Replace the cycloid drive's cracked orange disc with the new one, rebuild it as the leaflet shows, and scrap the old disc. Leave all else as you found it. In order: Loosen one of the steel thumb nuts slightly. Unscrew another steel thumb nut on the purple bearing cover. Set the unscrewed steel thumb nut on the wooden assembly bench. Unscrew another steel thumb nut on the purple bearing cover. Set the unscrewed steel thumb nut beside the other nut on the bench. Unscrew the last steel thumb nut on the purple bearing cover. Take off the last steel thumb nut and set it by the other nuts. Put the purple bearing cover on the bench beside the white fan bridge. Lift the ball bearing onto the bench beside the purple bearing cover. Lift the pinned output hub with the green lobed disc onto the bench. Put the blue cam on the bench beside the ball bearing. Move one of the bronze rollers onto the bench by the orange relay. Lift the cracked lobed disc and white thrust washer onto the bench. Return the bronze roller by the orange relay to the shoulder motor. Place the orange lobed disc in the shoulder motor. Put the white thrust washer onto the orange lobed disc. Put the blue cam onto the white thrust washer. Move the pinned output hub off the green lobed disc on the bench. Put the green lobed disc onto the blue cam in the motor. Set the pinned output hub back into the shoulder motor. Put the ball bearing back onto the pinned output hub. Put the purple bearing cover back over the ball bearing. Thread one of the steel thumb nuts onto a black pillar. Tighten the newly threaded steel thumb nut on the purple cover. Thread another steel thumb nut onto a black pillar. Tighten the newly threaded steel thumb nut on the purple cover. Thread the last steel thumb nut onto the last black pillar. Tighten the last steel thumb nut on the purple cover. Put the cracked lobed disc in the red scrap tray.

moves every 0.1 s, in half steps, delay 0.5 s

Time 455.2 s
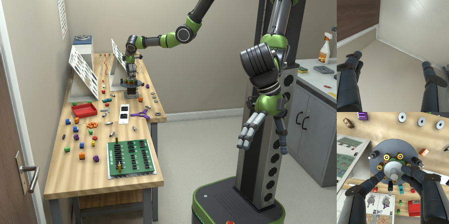C526 R439678758500600500543500410036t500473645i512526646m488526646e525600712 L564618443485588455588533535126t500575645i512426647m488426647e591587538

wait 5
Rt500507500i500493500m500493500
Rt500512500i500489500m500489500
Rt500512500i500489500m500489500
Rt500503500i500499500m500499500
Rt500504498i500497499m500497499
Rt500504500i500495500m500496500
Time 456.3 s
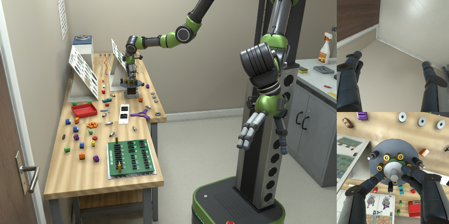C526 R439679758500600500543500410036t500473645i512526646m488526646e525600713 L564618443485588455588533535126t500575645i512426647m488426647e591587538

Ri500496500m500496500
Ri500496501m500496501
Rt500502500i500498500m500499500
Rt500505498i500495499m500496499
Rt500502499i500498499m500499499
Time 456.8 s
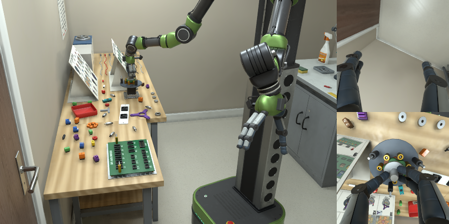C526 R439679758500600500543500410015t500485645i512516646m488516646e525600713 L564618443485588455588533535126t500575645i512426647m488426647e591587538

Rt500504499i500496499m500496499
Rt500505498i500495498m500496498
Rm500496499
Rt500505498
hold
